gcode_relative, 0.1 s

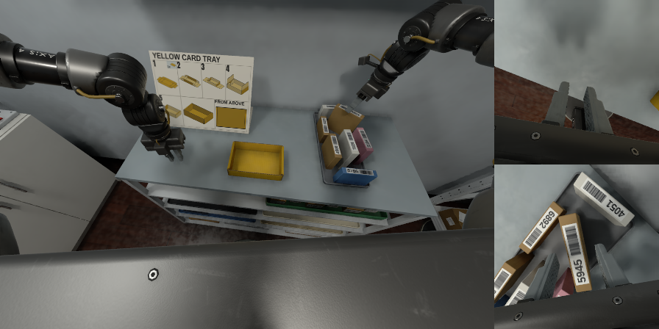R 642 -452 146, 15 15 -98, 69 -72 0, 50. L 462 231 97, 0 0 -100, 3 -100 0, 22. Base. Head -3 58. Camera 119 -4 580, 53 -3 -85, -5 -100 0

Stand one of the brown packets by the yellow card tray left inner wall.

T1 G91 G1 X-0.1 Y-0.4 Z-0.4
